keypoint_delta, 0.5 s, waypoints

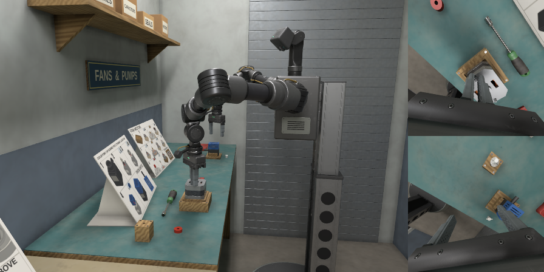R 79 358 1982, 0 100 0, -63 -1 77, 94. L -40 428 1246, 0 100 0, -51 0 86, 9. Base. Camera 1344, 0 19 98, 100 0 0

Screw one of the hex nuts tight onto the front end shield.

R500500500 L500500500492500512508500487 B500500500
